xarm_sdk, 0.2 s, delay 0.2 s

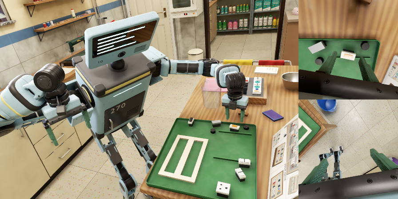R 380 -359 336, 0 0 -100, 0 -100 0, 110. L 544 353 76, 1 1 -100, 96 29 1, 58. Base. Camera 1067 -480 757, -73 49 -48, 62 77 -16
right.set_servo_cartesian([380.3, -359.4, 336.3, 179.9, 0.2, 0.0])
right.set_gripper_position(850)
left.set_servo_cartesian([544.1, 353.3, 76.1, 179.2, -0.3, 107.0])
left.set_gripper_position(446)
base.move(0.0, 0.0, 0.0)

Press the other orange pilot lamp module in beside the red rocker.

right.set_servo_cartesian([380.0, -359.2, 337.1, 179.9, 0.1, 0.0])
left.set_servo_cartesian([548.9, 342.0, 69.7, 179.1, -0.3, 106.5])
base.move(-0.1, -0.1, 0.0)
